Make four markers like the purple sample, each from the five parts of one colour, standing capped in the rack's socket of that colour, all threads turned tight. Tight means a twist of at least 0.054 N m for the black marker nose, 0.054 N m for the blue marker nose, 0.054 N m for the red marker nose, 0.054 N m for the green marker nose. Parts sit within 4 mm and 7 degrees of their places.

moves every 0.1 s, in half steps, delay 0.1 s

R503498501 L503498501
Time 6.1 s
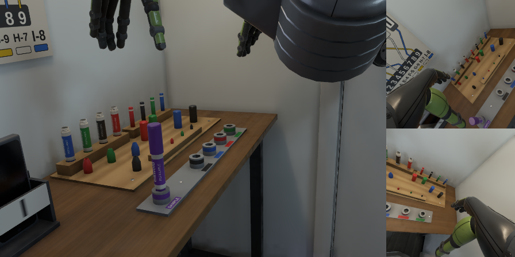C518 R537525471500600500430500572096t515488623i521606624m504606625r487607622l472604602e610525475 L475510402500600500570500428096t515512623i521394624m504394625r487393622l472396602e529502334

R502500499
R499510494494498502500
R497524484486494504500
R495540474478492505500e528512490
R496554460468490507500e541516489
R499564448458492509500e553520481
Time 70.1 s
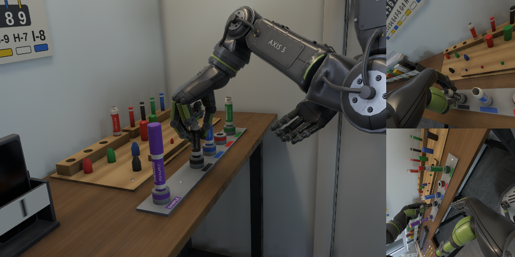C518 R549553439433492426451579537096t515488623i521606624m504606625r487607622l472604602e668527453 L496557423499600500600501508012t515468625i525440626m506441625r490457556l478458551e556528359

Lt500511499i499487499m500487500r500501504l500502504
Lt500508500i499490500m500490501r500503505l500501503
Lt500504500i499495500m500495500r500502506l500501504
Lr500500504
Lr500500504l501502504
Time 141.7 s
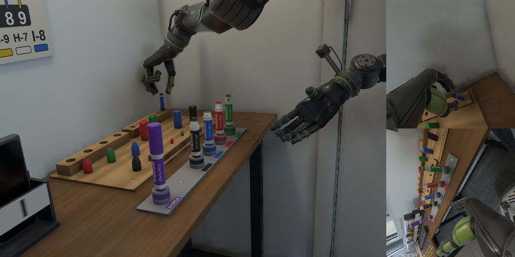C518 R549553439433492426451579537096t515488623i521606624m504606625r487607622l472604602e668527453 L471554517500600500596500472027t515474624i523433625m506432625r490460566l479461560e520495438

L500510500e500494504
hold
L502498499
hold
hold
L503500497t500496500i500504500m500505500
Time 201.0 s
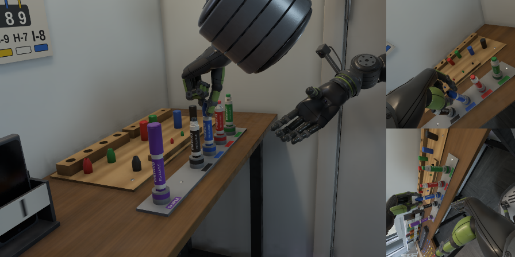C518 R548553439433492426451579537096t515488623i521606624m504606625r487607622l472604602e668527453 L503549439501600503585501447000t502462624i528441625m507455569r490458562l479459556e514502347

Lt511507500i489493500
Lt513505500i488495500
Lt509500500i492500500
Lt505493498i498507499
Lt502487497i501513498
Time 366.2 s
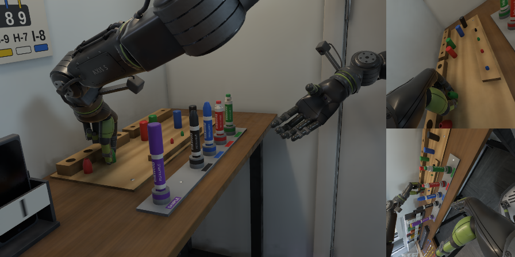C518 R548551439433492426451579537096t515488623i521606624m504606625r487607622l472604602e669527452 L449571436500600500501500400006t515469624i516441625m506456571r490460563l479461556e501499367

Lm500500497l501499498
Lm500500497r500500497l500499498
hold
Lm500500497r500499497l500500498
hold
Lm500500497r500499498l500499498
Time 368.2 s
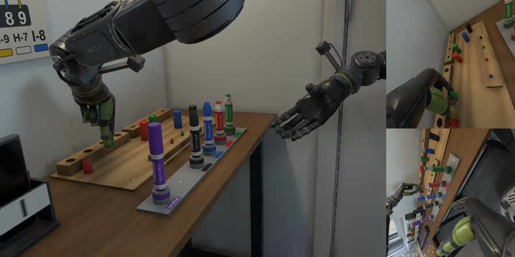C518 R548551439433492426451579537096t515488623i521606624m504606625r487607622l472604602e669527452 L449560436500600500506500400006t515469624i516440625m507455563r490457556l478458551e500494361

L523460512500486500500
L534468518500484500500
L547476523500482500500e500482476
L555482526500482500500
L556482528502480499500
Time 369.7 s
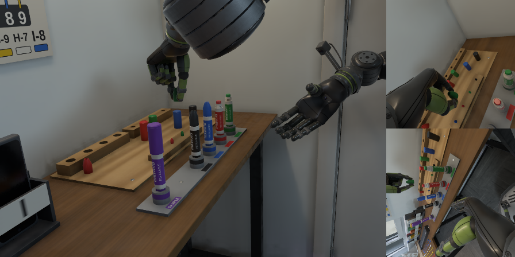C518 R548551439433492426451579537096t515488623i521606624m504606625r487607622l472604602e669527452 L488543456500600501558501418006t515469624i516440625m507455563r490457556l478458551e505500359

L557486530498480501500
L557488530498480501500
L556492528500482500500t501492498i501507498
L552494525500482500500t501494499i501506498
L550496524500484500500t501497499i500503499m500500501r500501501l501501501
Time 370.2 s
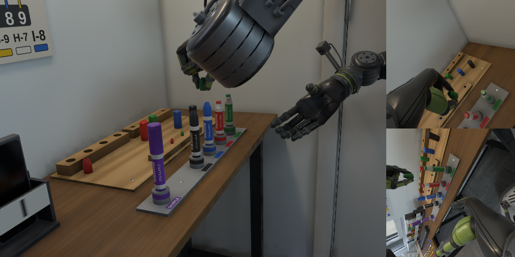C518 R548551439433492426451579537096t515488623i521606624m504606625r487607622l472604602e668527452 L504540464499600501573501432006t515469624i516440625m507455563r490457556l478458551e512513375

L547498523499484498500m500500503r500501503l501501502
L542502521497486499500t501496499m500501503r500501503l501501503
L537506519498488501500m500501503l500501502
L531514517500488500500
L523518514500490500500
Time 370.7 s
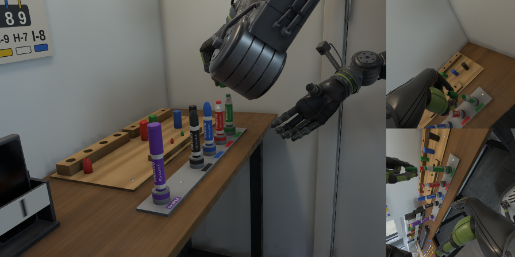C518 R549551439433492426451579537096t515488623i521606624m504606625r487607622l472604602e668527452 L515540469500600500581500442006t516469624i515439625m507456566r490458559l479459554e518518385

L512510508500494500500r500501501l500500501e507504510
hold
hold
hold
L502498499
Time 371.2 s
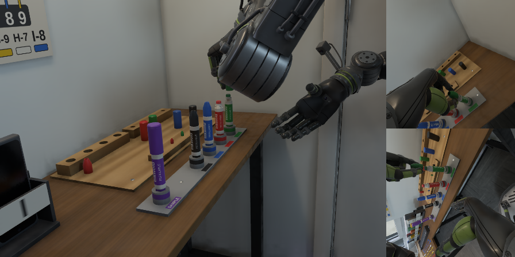C518 R549551439433492426451579537096t515488623i521606624m504606625r487607622l472604602e669527452 L518543471500600500584500446006t516469624i515439625m507456567r490459560l478459555e520520388

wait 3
L499500498498500501500
L499502498
L499502498
L499502498498500501500
L499502498
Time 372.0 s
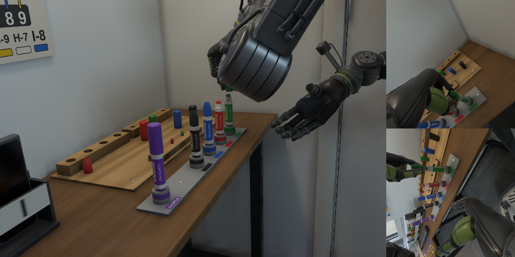C518 R549551439433492426451579537096t515488623i521606624m504606625r487607622l472604602e668527452 L518544471500600499584500446006t516469624i515439625m507456567r490459560l478459555e520520387

L498500501497500499500
L498500501t499497499
R500498500
hold
hold
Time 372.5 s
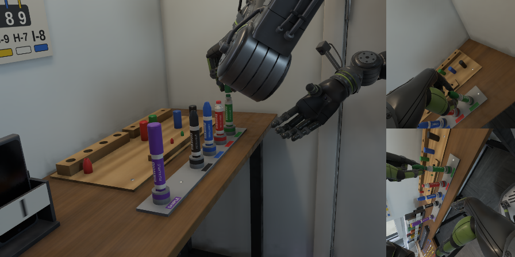C518 R549551439433492426451579537096t515488623i521606624m504606625r487607622l472604602e668527452 L517544471500600498584499446006t515469624i515439625m507456567r490459560l478459555e520520388

hold
L502498499502500499500
L499498498504500500500
L499500498506500499500
L499500498507500497500
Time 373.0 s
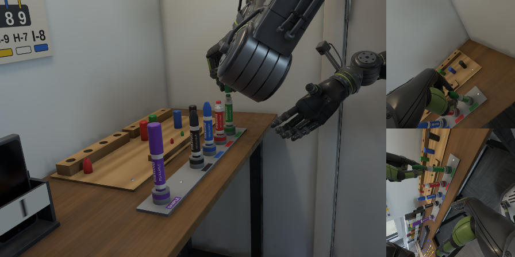C518 R548551439433492426451579537096t515488623i521606624m504606625r487607622l472604602e668527452 L517544471500600499584499446006t515469624i515440625m507456567r490459560l478459555e520520387

L500500500506500498500
L500502500
L502504499
L502504499
L502504499
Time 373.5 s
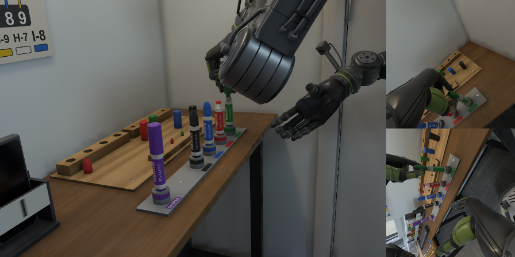C518 R548551439433492426451579537096t515488623i521606624m504606625r487607622l472604602e668527452 L517545471502600503584500446006t515469624i515440625m507456567r490459560l478459555e520520384

Lt501496500
L503502501
L501504502
L501504502
L502504499
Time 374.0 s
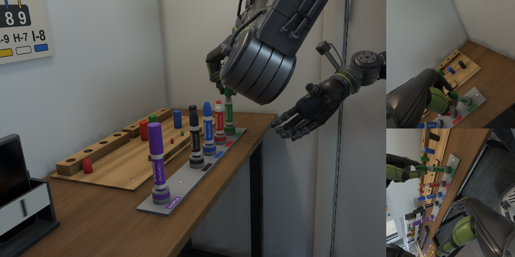C518 R548551439433492426451579537096t515488623i521606624m504606625r487607622l472604602e668527452 L517546471502600503584500446006t515469624i515439625m507456567r490459560l478459555e521520384

L502504499
L502504499
hold
L500502500
L500504500
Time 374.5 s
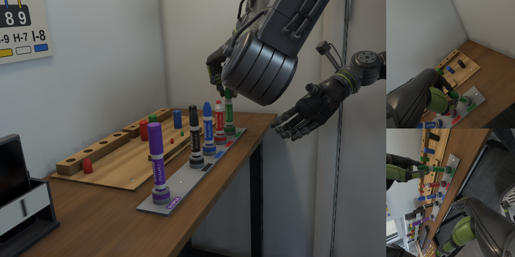C518 R548551439433492426451579537096t515488623i521606624m504606625r487607622l472604602e668527452 L517548471502600503584500446006t515469624i515439625m507456567r490459560l478459555e521520383

L500504500
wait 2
Lt501497499
Lt500499500i500501500
Lt500501500i500499500
Lt500503500i500497500
Lt500504500i500496500
L503500501
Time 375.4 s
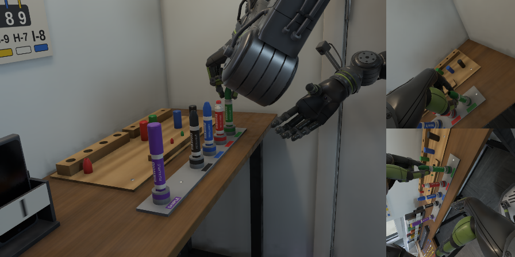C518 R548551439433492426451579537096t515488623i521606624m504606625r487607622l472604602e668527452 L517548471502600503584500446008t515470625i515438626m507456567r490459560l478459555e521520383

Lt500501500m500500502r500500502l500500502
Lm500500505r500500503l501502503
Lt500499500r500499503
Lm499500504r500500502l500501503
L503498501497500503500r500500502l500500502
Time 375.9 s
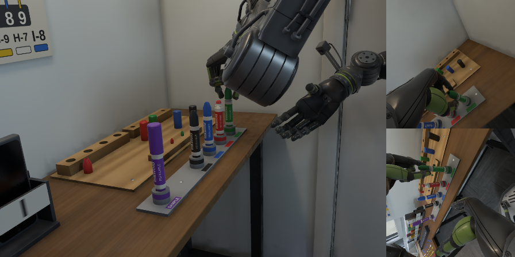C518 R548551439433492426451579537096t515488623i521606624m504606625r487607622l472604602e668527452 L517549471501600503584500446012t515473624i515435626m507457571r490459563l479461557e521520383

L503498503m500500502
L503498503496500502500r500500502
L503498503m500500501r500501501
Lr500501501
L502500499
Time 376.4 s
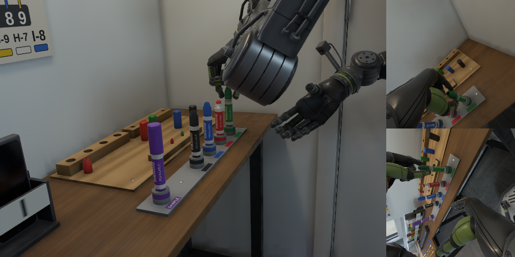C518 R548551439433492426451579537096t515488623i521606624m504606625r487607622l472604602e668527452 L517549471500600500584500446012t515472625i515435626m507457574r490459565l479461559e522521385

hold
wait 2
Lt500494500i500506500
hold
Li500506500
Lt500498499i500503499
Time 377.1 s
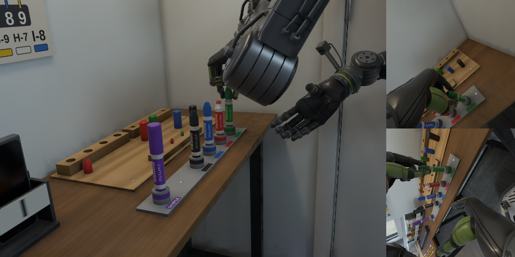C518 R548551439433492426451579537096t515488623i521606624m504606625r487607622l472604602e668527452 L517549471500600500584500446006t515469625i515438626m506457574r490460566l479461559e522521385

Lt500494498i501507498m500500499r500500499l500500499
Lt501491497i502510497m500500497r500500497l501500497
hold
Lt501490497m500500497r500500497l501499497
Lm500500497r500500497l500500497
Lt501491498m500500497
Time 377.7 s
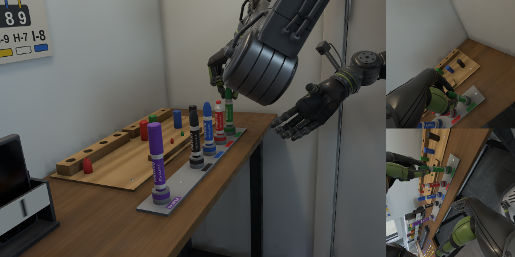C518 R548551439433492426451579537096t515488623i521606624m504606625r487607622l472604602e668527452 L517549471500600500584500446005t515468624i516440626m506456571r490460562l479461556e522521385

Lm500500497r500500497l500500498
hold
Lm500500497r500499497l500499498
hold
Lm500500497
Lm500500497r499499499l500499499
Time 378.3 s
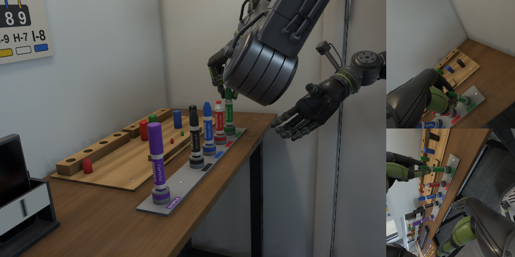C518 R548551439433492426451579537096t515488623i521606624m504606625r487607622l472604602e668527452 L517549471500600500584500446005t515468624i516440626m506456566r491459557l479460552e522521385

hold
hold
Lm500499499r500499499l500499499
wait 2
Lt501496499i501504499m500501502r500501501l500501501
Lt500504500i500496500m500501503r500501503l500501502
Lt500505500i500495500m500501503l501501503
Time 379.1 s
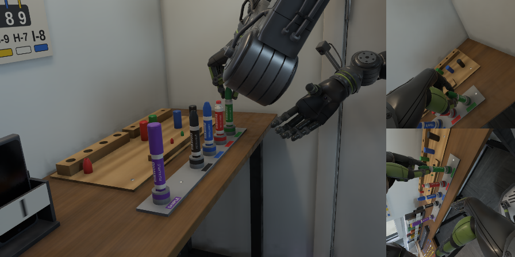C518 R548551439433492426451579537096t515488623i521606624m504606625r487607622l472604602e668527452 L517549471500600500584500446006t515468624i516439626m507456563r490458557l478459551e522521385

Li499496500m500500503r500500503
Lt501502500l501500502
Lm500500502r500500502
Lt501499500i499502500
Lt501495499i500505499l500500501
Lt501490498i501511498m500500501r500501501
Lt501487498i502513498
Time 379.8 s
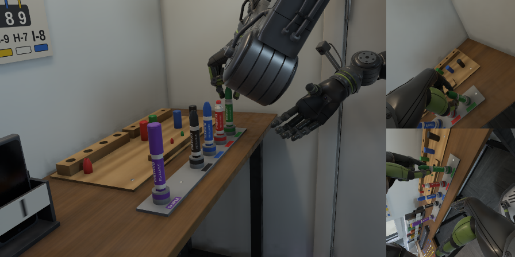C518 R548551439433492426451579537096t515488623i521606624m504606625r487607622l472604602e668527452 L517549471500600500584500446010t516471624i515436626m507457568r490459561l479459555e522521385

Lt498489498i502511498m500500501
Lt497490498i502511497m500500501r500500501
Lt497490497i503511496l500501501
Lt497489497i503511496
Lt498488497i504511496
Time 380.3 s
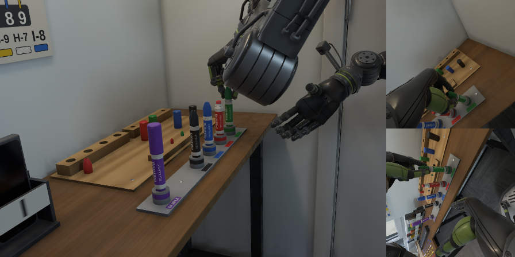C518 R548551439433492426451579537096t515488623i521606624m504606625r487607622l472604602e668527452 L517549471500600501584500446004t514468624i517440626m507457569r490460562l479460555e522521385

Lt498487498i503512497m500500501
Lt499487498i503512497
Lt500487498i501513497
Lt502487498
Lt497499500i502501500
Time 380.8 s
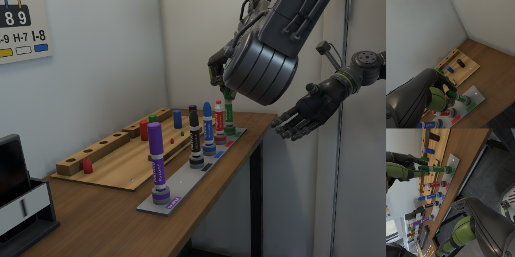C518 R548551439433492426451579537096t515488623i521606624m504606625r487607622l472604602e668527452 L518549471500600500584500446000t506464624i525443626m507457570r490460563l478460556e522521385

Lt496502500i504498500
Lt497503500i505497500
Lt501505500i501495500
Lt507507500i494493500
Lt512507500i488493500
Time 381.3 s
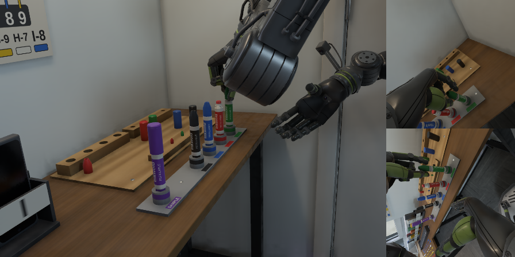C518 R548551439433492426451579537096t515488623i521606624m504606625r487607622l472604602e668527452 L517549471500600500584500446003t503466624i529441626m507457570r490460563l478460556e522521385

Lt513505500i488496500
Lt508499499i493502499
Lt504493498i498508498
Lt501488498i501513498
Lt498489498i501512497
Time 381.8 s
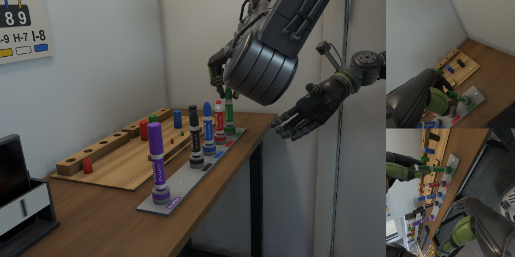C518 R548551439433492426451579537096t515488623i521606624m504606625r487607622l472604602e668527452 L517549471500600500584500446007t516469624i516438625m507457570r490460563l478460556e522521385

hold
Lt497490498i502511497
Lt498489498i504511497
Lt498488498
Lt498487497i504512496
